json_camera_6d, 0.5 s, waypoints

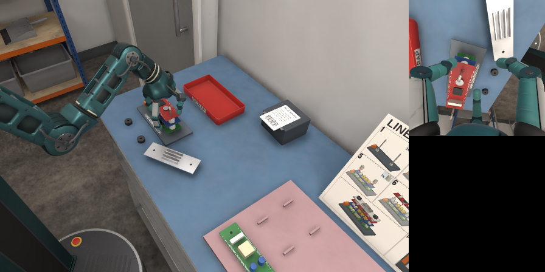R -132 -69 978, 2 68 73, -94 26 -22, 85, tips 0 -50 152, 44 25 152, -44 26 152. Base. Camera 790, -1 -67 -74
{"arm": {"position": [-0.132, -0.069, 0.978], "rotation": [0.339, 0.683, -0.647, -0.941, 0.258, -0.220], "gripper": 0.085, "thumb": [0.000, -0.050, 0.152], "index": [0.044, 0.025, 0.152], "middle": [-0.044, 0.026, 0.152]}, "base": [0.000, 0.000, 0.000]}

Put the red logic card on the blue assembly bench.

{"arm": {"position": [-0.161, -0.150, 1.005], "rotation": [0.553, 0.612, -0.565, -0.833, 0.415, -0.366], "gripper": 0.085, "thumb": [0.000, -0.051, 0.152], "index": [0.044, 0.026, 0.152], "middle": [-0.045, 0.025, 0.152]}, "base": [0.000, 0.000, 0.001]}
